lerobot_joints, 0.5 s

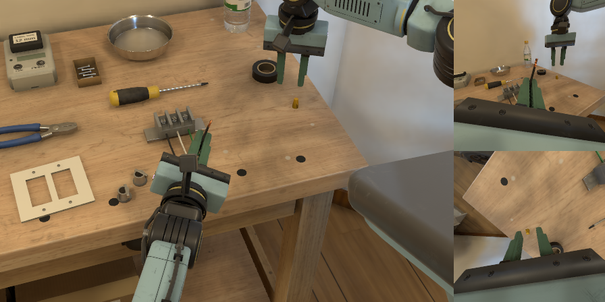R joints -51 118 41 60 111 -87 -116, 454 -592 104, -1 -1 -100, 96 28 -1, 28. L joints 85 -15 -104 55 85 14 171, 509 -336 129, 30 -95 1, -91 -29 -30, 3. Torso joints 210. Camera 166 287 813, 30 -64 -71, -89 -45 2
{"right_j1.pos": -51.1, "right_j2.pos": 118.1, "right_j3.pos": 40.6, "right_j4.pos": 60.5, "right_j5.pos": 111.4, "right_j6.pos": -87.1, "right_j7.pos": -116.0, "right_grip.pos": 26, "left_j1.pos": 84.9, "left_j2.pos": -15.4, "left_j3.pos": -104.0, "left_j4.pos": 54.9, "left_j5.pos": 84.9, "left_j6.pos": 13.6, "left_j7.pos": 170.5, "left_grip.pos": 3, "t1.pos": 210.3}

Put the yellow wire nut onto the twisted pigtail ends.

{"right_j1.pos": -56.5, "right_j2.pos": 117.5, "right_j3.pos": 41.1, "right_j4.pos": 55.5, "right_j5.pos": 112.0, "right_j6.pos": -83.9, "right_j7.pos": -130.3, "right_grip.pos": 26, "left_j1.pos": 86.6, "left_j2.pos": -15.9, "left_j3.pos": -107.3, "left_j4.pos": 54.7, "left_j5.pos": 88.9, "left_j6.pos": 16.0, "left_j7.pos": 173.5, "left_grip.pos": 0, "t1.pos": 210.0}
